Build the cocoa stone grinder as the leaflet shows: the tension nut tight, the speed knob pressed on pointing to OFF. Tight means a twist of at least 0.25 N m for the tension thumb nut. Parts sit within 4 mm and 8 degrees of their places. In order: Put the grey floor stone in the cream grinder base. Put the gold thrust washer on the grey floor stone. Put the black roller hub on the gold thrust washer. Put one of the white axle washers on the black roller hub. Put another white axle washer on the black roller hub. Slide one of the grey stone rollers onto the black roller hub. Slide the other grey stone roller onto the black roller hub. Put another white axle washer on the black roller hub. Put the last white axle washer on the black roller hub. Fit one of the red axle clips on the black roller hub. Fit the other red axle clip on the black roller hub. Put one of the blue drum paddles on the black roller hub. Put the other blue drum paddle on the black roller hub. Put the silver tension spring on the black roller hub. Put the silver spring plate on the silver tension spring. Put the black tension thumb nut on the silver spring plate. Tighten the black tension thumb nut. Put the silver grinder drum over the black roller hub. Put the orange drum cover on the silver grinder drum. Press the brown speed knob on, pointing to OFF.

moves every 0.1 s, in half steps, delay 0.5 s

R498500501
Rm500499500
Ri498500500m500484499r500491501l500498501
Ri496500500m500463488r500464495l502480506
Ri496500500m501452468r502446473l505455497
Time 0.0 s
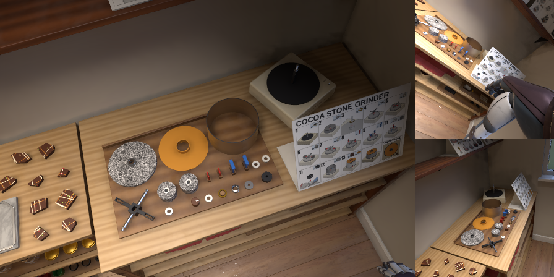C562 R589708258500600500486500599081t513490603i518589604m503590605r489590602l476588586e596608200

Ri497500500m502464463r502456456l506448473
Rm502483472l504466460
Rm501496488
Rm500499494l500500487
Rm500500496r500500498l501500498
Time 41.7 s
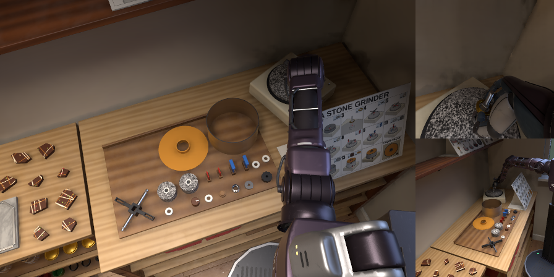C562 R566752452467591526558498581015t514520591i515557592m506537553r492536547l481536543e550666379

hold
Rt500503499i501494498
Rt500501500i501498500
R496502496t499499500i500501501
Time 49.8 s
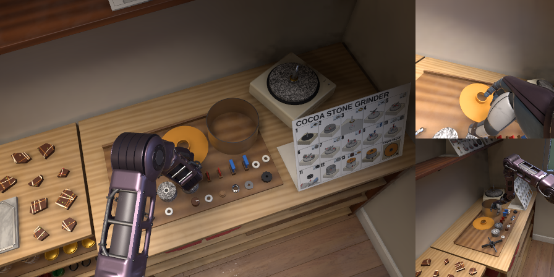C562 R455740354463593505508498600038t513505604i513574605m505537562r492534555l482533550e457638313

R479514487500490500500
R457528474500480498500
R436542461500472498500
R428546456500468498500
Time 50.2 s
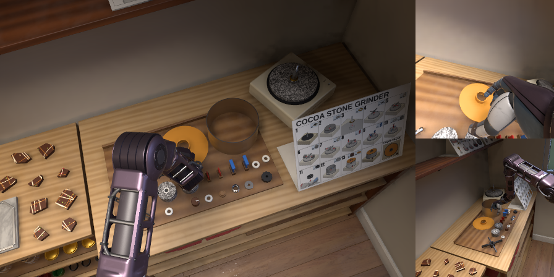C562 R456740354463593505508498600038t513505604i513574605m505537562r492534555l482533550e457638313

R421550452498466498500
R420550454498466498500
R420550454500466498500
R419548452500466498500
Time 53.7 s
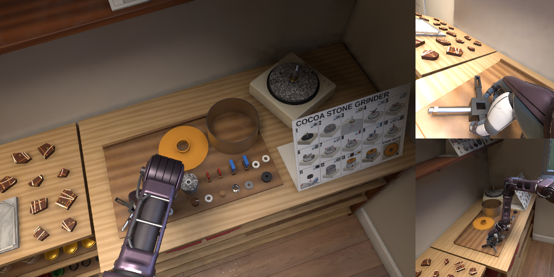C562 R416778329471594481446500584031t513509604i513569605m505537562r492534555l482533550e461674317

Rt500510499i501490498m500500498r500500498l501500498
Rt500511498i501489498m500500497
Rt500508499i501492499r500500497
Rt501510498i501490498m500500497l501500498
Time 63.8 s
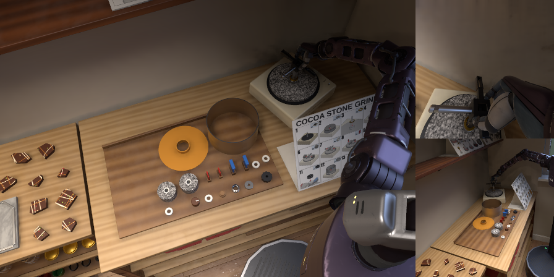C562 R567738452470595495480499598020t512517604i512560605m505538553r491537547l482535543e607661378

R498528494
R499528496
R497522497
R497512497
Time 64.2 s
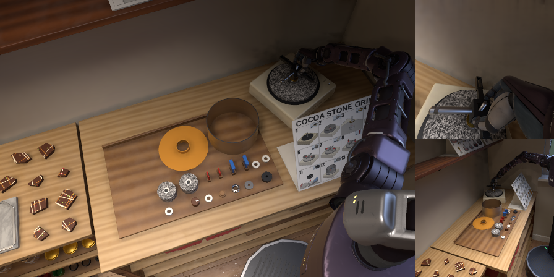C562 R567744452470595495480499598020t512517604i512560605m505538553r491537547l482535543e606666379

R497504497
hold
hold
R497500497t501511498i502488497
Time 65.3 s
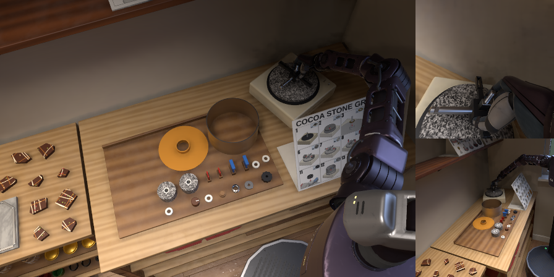C562 R567752452470595495480498598020t512516604i512561605m505538553r491537547l482535543e603673379

Ri500499500m500500504r500499504l500500502
Rm500499504l500501503
R497488499
R497472499m500500502r500500501l500500501
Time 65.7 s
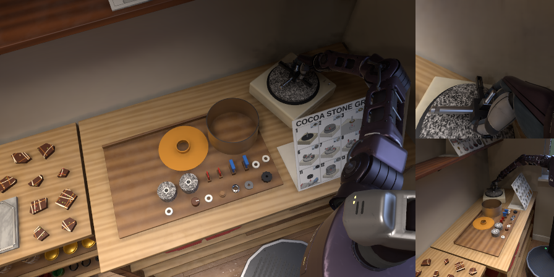C562 R567753452470595495480499598033t512508604i512571605m505537555r492536549l482534544e603673379

R497456499t500501500m500500501r500500501l500500501
R497444497
R497450499
R497472499
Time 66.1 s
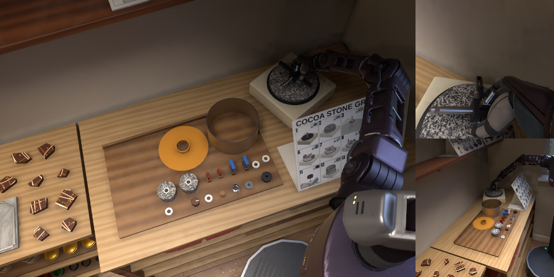C562 R567753452470595495480498598039t512504604i512574605m505537560r492534553l482533547e603673379

hold
Rl501499500
hold
R494496494t500505500i500493500l501499501
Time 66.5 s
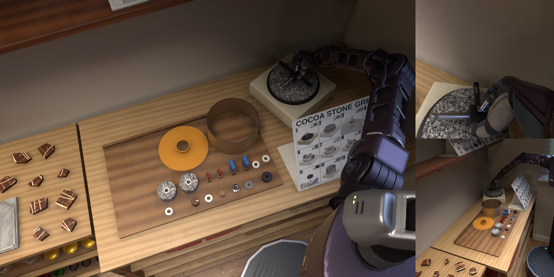C562 R567747452470595495480498598038t513505604i512574605m505537562r492534555l481534549e605667379

R475486483505492496500
R454472471510484492500t500505500
R439464464513480489500t500504500i500497500
R431462458513478489500i500496500
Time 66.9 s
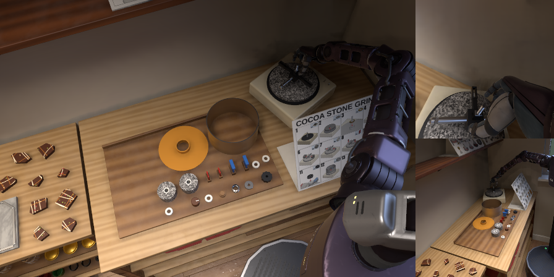C562 R567742452470595495480498598037t513505604i512574605m505536563r492534555l482533549e606665379

R424464450513476487500t500509499i501490499m500500498r500500498l500501498
R417468444514474487500t500503500i500496500m500500499r500499500l500501500
R413474443519472487500t500500501i500503501m500501500r500500501
R416488446519470487500t500497501m500500501r500500501l500500501
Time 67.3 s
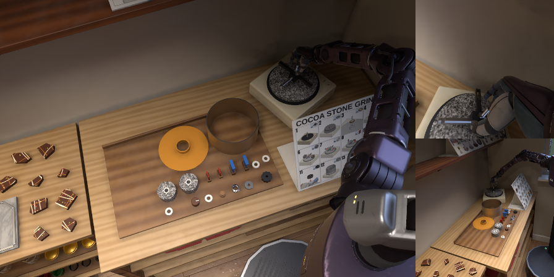C562 R563739450473596497474496597030t513509604i512567605m505536563r492534555l482532550e607662378

R417504448517470488500
R414522447516470486500i500501500
R414534445518472485500
R416540446518472485500
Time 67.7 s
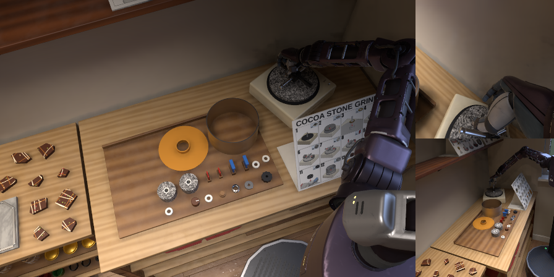C562 R549732441482598503458490590020t513516604i513560604m505536561r492534554l482533549e606655378

R426540449517474488500
R437534458514478491500
R456524471508484493500
R480510486
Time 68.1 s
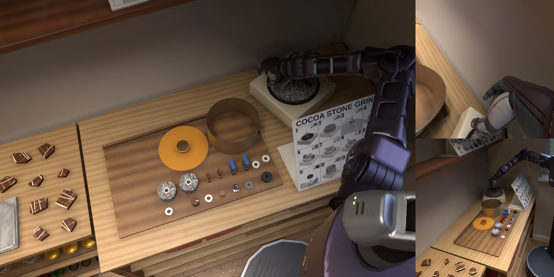C562 R534732431488599511442484580025t512513605i513566606m505537562r492534556l482533550e605663379

R496502495
hold
hold
hold
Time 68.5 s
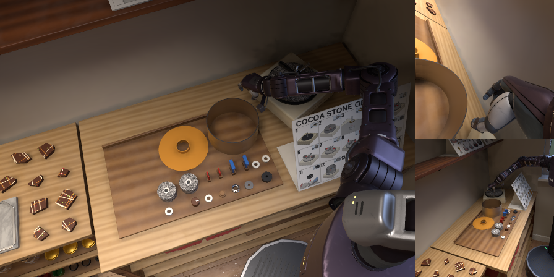C562 R517740421495597523425481563025t512513605i513566605m505537562r492534556l482533550e599679380

hold
R501498497
hold
hold
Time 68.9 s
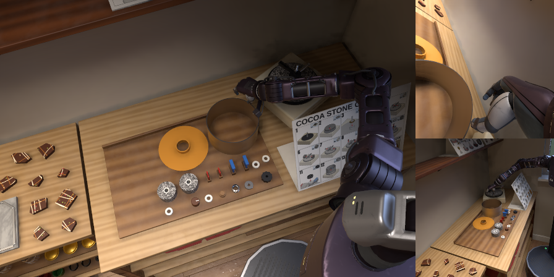C562 R515742419495597524423481561025t512513605i513566605m505537562r492534556l482533550e597681380

hold
B499503500
B498512501
R499498496 B495525501
B493537502
B490547502
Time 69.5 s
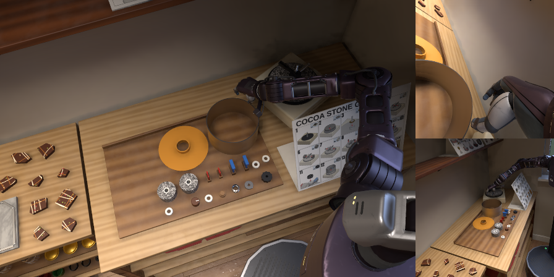C562 R515742419495597524423481561025t512513605i513566605m505537562r492534556l482533550e598681380

B489554503
B488558503
B488560503
B488559503
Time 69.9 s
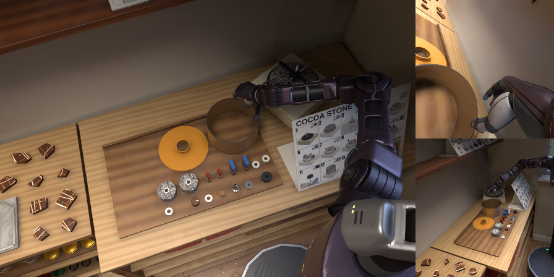C562 R513742413495597523423482561025t512513605i513566605m505537562r492534556l482533550e596681375

B489554503
B490548502
B492538502
B495526501
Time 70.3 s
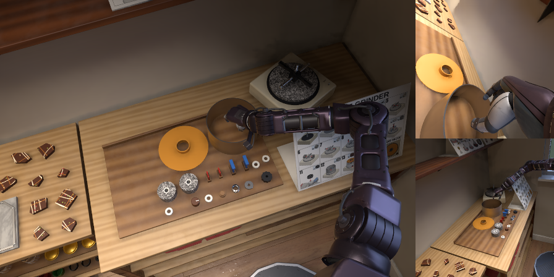C562 R505742387495597524422481560025t512513605i513566605m505537562r492534556l482533550e588681353

B498513500
hold
hold
hold
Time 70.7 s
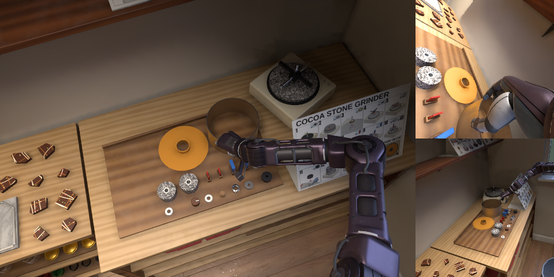C562 R497741364495597524422481559025t512513605i513566605m505537562r492534556l482533550e581681329

hold
hold
hold
hold
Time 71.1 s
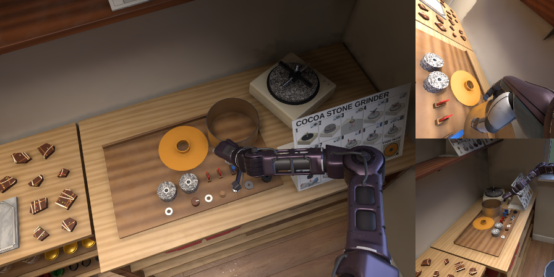C562 R496742360495597524422481559025t512513605i513566605m505537562r492534556l482533550e579681322

R497502497
R477510482505492496500
R454520466510484493500
R432528457515476489500
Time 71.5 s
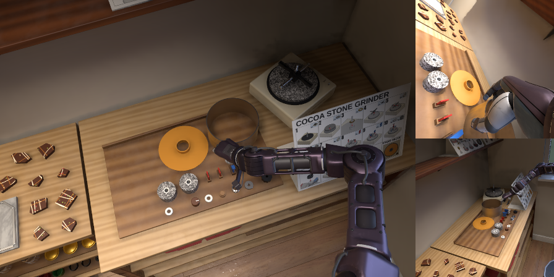C562 R496742360495597524422481559025t512513605i513566605m505537562r492534556l482533550e579681322

R422532451517474486500
R416534447519472486500
R419536444519472486500
R421536443519472488500
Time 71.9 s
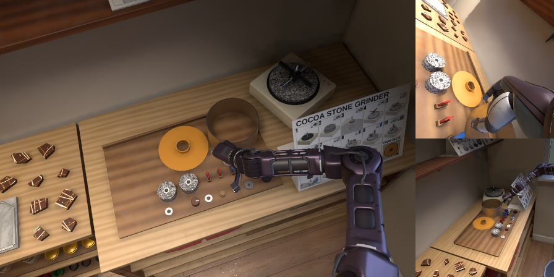C562 R493743358495597525419481556025t512513605i513566605m505537562r492534556l482533550e578683322

R422536445519472488500
R422536447519470486500
R424536445519470486500
R426536446517472488500
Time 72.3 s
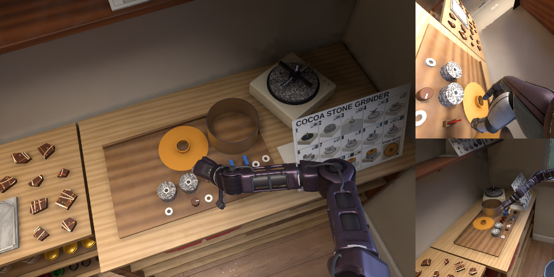C562 R480749349498594535410484540025t512513605i513566605m505536562r492534556l482533550e567696320

R429536447517472488500
R437528455515476489500e436512478
R451518465512482492500
R472510479507490496500
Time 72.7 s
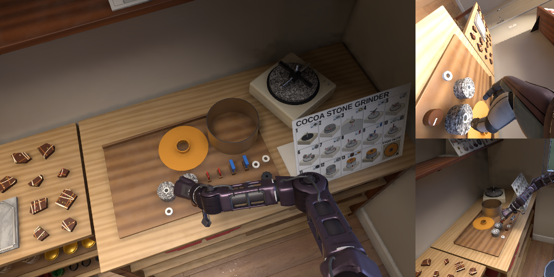C562 R464756339499588547402489519025t512513605i513566605m505536562r492534556l482533550e552706316

hold
hold
hold
R501498497
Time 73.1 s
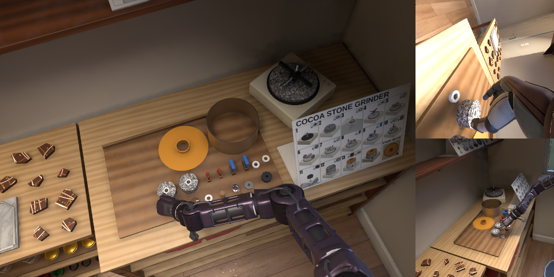C562 R448764328496582558400497498025t512513605i513566605m505536562r492534556l482533550e538710310

R501500497
R501510497508500499500
R499520498519500500500
R499528496529500499500
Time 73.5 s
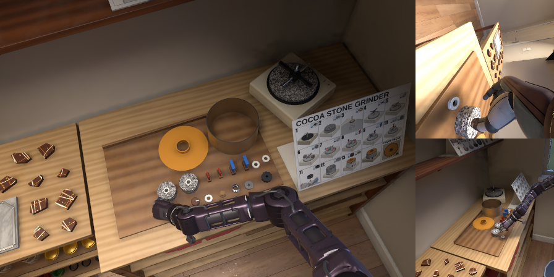C562 R446765327496581559400499495025t512513605i513566605m505536562r492534556l482533550e535711308

R501534496534500500500
R499536492535500499500
R498536492535500499500
R498534492535500499500
R499536492534500500500
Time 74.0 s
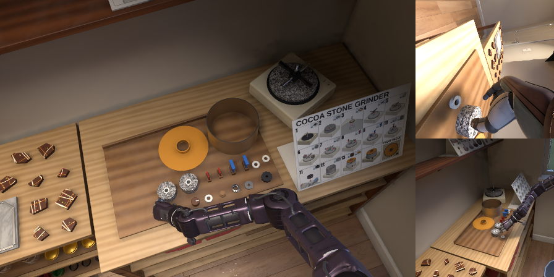C562 R446767327495577564400499494025t512513605i513566605m505536562r492534556l482533550e534713307

R498536494528500502500
R499536496521500502500
R499528496513500500500
R499518496
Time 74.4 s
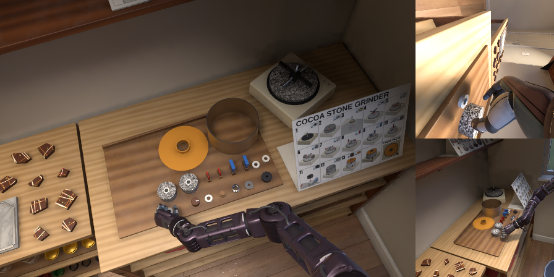C562 R445773327496562578400500494025t513513605i513566605m505536562r492534556l482533550e531719299

R499508498
R501504497
hold
hold
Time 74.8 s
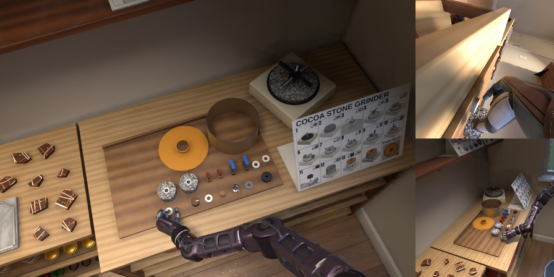C562 R445780326496543590400501495025t513513605i513566605m505536562r492534556l482533550e527724290

Rt501506500i501494500
hold
hold
Rt501505500i501494500
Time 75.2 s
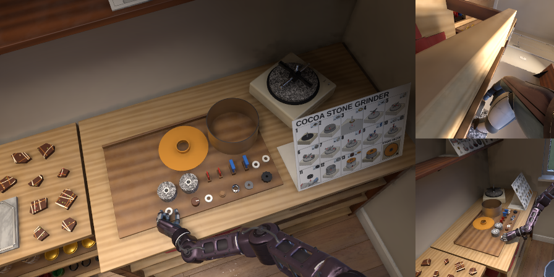C562 R445782326495540591400501495026t511513605i512566605m505536562r492534556l482533550e525725288

R502500499t501505500i501494500
R502496499t501505500i501493500
R501486497t501506500i501493500
R499470496t501505500i501493500
R501458496t501504499i501495499
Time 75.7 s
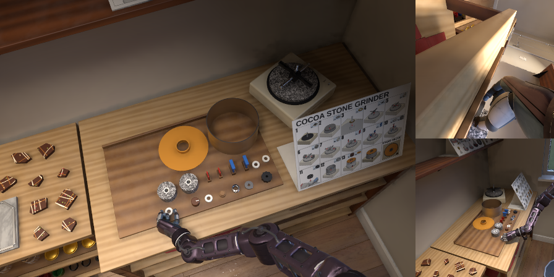C562 R445782326495540591400500495020t511517605i512564606m505536562r492534556l482533550e525725287

R501452497t501509497i501490497m500500498r500500498l500500498
R502462499t502515495i502485495m500500497
R502480499t502516495i502485495r500500497l501500498
Rt501516495i502485495m500500497l501500498
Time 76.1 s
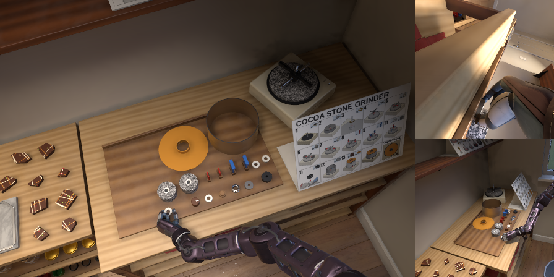C562 R445782326495541591400501495013t512522605i512559606m505536562r492534556l482533550e526725288

Rm500500497r500500498
Rr500500498l500500498
R504496499m500500497r500500498l500500498
R522482510492504507500e525488526
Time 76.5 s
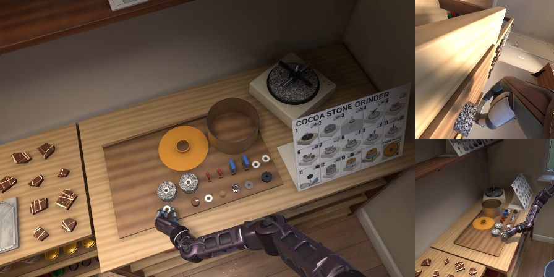C562 R445774326495541591400501495012t512522605i513557605m505536561r492534555l482533549e529723293

R547466523483508512500m500500498r500500498l500500498
R568450535476512518500m500500498r500500498
R580440540473514519500
R585434542471514522500
